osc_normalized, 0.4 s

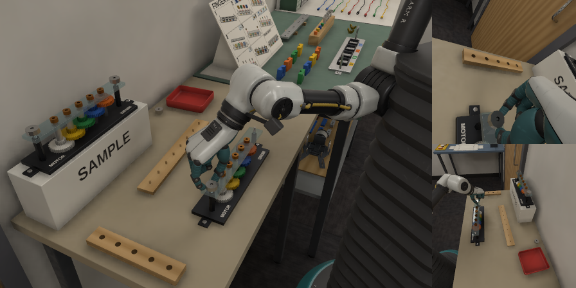R 508 -213 87, 0 -2 -100, 100 1 0, 9, tips 9 29 123, 16 62 124, 7 45 62, -10 43 56, -22 42 50. Base. Camera 766 299 608, -38 -71 -59, -88 47 0

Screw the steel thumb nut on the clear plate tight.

[0.000, 0.000, 0.000, 0.000, 0.000, 0.000, 0.71, 0.006, -0.002, -0.001, 0.001, 0.004, -0.001, 0.000, 0.000, 0.000, 0.000, 0.000, 0.000, 0.000, 0.000, 0.000, 0.000, 0.000, 0.000]
